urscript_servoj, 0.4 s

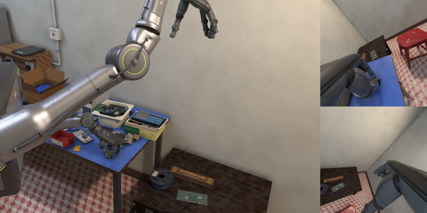R joints 112 5 46 11 -116 27, 739 33 818, 0 0 -100, 100 0 0, 114, tips 18 -13 147, 25 124 148, 5 125 149, -15 125 145, -33 123 122. L joints -5 30 103 45 -59 -23, 497 407 24, 4 -1 -100, -91 41 -4, 4, tips 18 -40 148, 18 -73 150, 8 -51 85, -12 -48 74, -26 -47 68. Torso joints 843. Camera 302 -856 1054, 31 82 -48, 94 -32 7
servoj([1.9466, 0.0959, 0.7978, 0.1948, -2.0267, 0.4692]) # right
rq_move(0) # right
set_thumb([0.018, -0.013, 0.147]) # right
set_index([0.025, 0.124, 0.148]) # right
set_middle([0.005, 0.125, 0.149]) # right
set_ring([-0.015, 0.125, 0.145]) # right
set_little([-0.033, 0.123, 0.122]) # right
servoj([-0.0908, 0.5321, 1.7961, 0.7783, -1.0330, -0.3978]) # left
rq_move(245) # left
set_thumb([0.018, -0.040, 0.148]) # left
set_index([0.018, -0.073, 0.150]) # left
set_middle([0.008, -0.051, 0.085]) # left
set_ring([-0.012, -0.048, 0.074]) # left
set_little([-0.026, -0.047, 0.068]) # left
set_torso([0.843])

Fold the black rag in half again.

servoj([-0.0903, 0.5429, 1.8160, 0.7802, -1.0448, -0.3800]) # left
rq_move(230) # left
set_thumb([0.018, -0.035, 0.148]) # left
set_index([0.017, -0.076, 0.149]) # left
set_middle([0.007, -0.052, 0.089]) # left
set_ring([-0.012, -0.048, 0.076]) # left
set_little([-0.026, -0.047, 0.070]) # left
